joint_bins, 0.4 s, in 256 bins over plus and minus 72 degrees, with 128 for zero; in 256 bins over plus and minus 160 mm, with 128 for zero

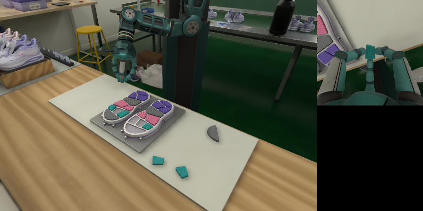R joints 90 2 105 41 -89 103, 157 -360 899, 3 -17 -98, -98 17 -6, 27, tips 0 -21 152, 19 11 152, -19 11 152. Torso joints 785. Base. Camera 934 -347 1300, -79 15 -59, 19 98 -1

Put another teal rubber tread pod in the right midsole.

116 127 133 127 106 68 21 128 129 127 127 127 128 129 127 128 128 128 128 128
